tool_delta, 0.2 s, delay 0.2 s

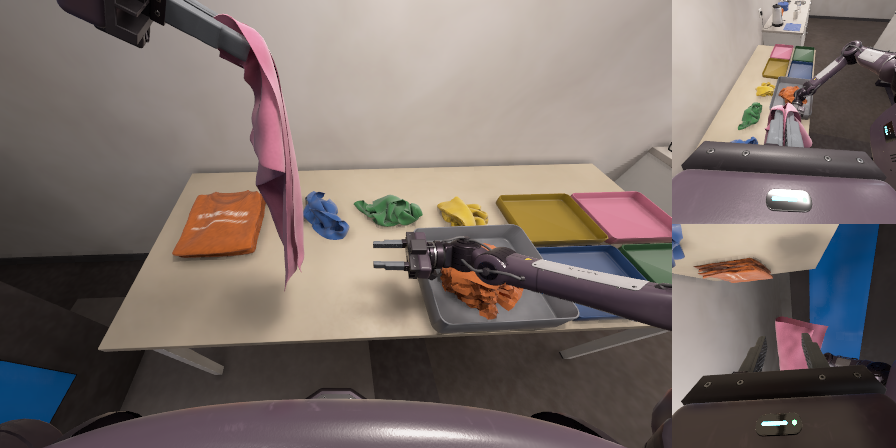R 107 524 334, -99 12 8, -9 0 -100, 50. L -105 74 314, 82 53 21, 19 9 -98, 3. Base. Head 0 50. Camera 763, 0 77 64, 100 0 0

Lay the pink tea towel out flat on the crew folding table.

R503503462500500500500 L500500501500500500501 B500500500
